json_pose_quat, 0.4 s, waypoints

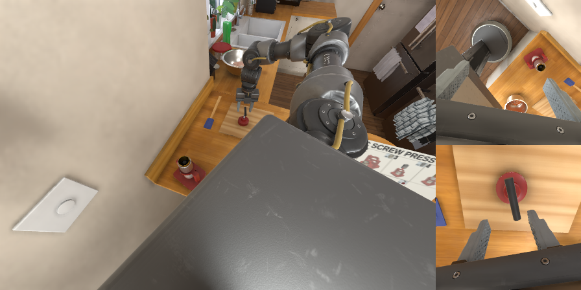R 387 -608 1051, -1 1 -100, -79 -61 0, 56. L 308 88 1511, 0 0 -100, 74 -67 0, 110. Base. Head -49 57. Camera 96 -53 1627, 36 -41 -84, -75 -66 0
{"right": {"position": [0.387, -0.608, 1.051], "rotation": [0.000, -0.897, 0.442, 0.005], "gripper": 0.056}, "left": {"position": [0.308, 0.088, 1.511], "rotation": [0.000, -0.914, -0.406, -0.002], "gripper": 0.110}, "base": [0.000, 0.000, 0.000], "head": [-0.850, 0.999]}

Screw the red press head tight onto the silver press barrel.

{"right": {"position": [0.389, -0.633, 1.047], "rotation": [-0.002, -0.897, 0.441, 0.002]}, "left": {"position": [0.309, 0.088, 1.511]}, "head": [-0.848, 0.998]}
